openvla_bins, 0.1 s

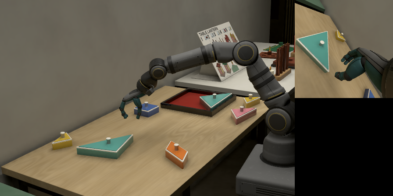R -60 69 1684, 4 94 34, -96 -6 28, 36, tips 12 15 104, 18 64 105, 3 64 105. Base. Camera 1497, -4 -95 -31

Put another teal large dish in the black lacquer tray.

118 132 118 127 126 126 114 128 128 128 128 128 128 128 128 128 128 128 128
